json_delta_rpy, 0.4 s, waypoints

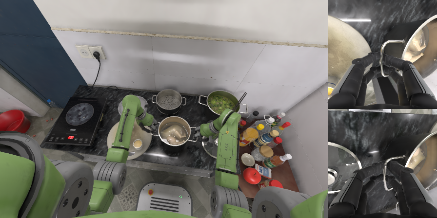R 427 -147 861, 3 34 -94, 7 94 34, 0, tips 19 2 143, 18 10 149, -18 4 147, -18 -3 145. L 446 120 860, -2 -33 -94, -7 -94 33, 0, tips 14 1 143, 18 -3 145, -18 -2 144, -18 4 146. Base. Camera 103 8 1600, 56 7 -83, 12 -99 0

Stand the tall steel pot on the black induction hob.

{"right": {"position": {"x": 0.2, "y": 0.5, "z": 1.0}, "rotation": {"roll": 0.0, "pitch": 0.2, "yaw": -0.2}, "grip": 0.17, "thumb": {"thumb_x": 0.0, "thumb_y": -20.7, "thumb_z": 3.5}, "index": {"index_x": 0.0, "index_y": 9.7, "index_z": -3.5}, "middle": {"middle_x": 0.0, "middle_y": 13.8, "middle_z": -0.8}, "ring": {"ring_x": 0.0, "ring_y": -16.8, "ring_z": 1.9}}, "left": {"position": {"x": 0.1, "y": 0.7, "z": 0.1}, "rotation": {"roll": -0.5, "pitch": 0.0, "yaw": 0.0}, "grip": 0.17, "thumb": {"thumb_x": 4.2, "thumb_y": 17.9, "thumb_z": 3.1}, "index": {"index_x": 0.0, "index_y": -15.0, "index_z": 2.0}, "middle": {"middle_x": 0.0, "middle_y": -16.0, "middle_z": 3.0}, "ring": {"ring_x": 0.0, "ring_y": 14.0, "ring_z": 1.0}}, "base": {"forward": -0.2, "left": 0.0, "turn_left": 0.0}}
